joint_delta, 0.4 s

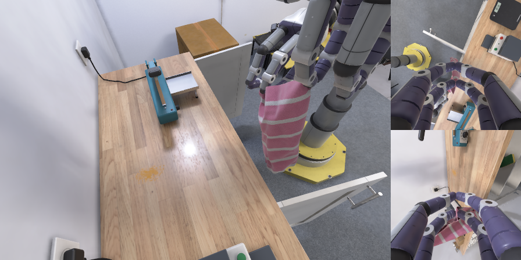R joints 109 28 -97 128 -136 94 109, 735 -103 1076, 88 -2 -47, -47 15 -87, 0, tips 30 -8 235, 29 10 236, -29 12 236, -29 -11 236. L joints 123 0 -101 43 -65 111 42, 801 72 1229, 1 12 -99, 100 -1 1, 0, tips 29 7 235, 29 -11 235, -29 -13 235, -29 12 235. Torso joints 530. Camera 1152 144 1469, -34 -51 -79, -76 64 -8

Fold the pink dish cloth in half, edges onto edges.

R555502476502538486354500t500531483i500454474m500455474r500544475 L506524511569454467305500t500472484i500542476m500544475r500457476
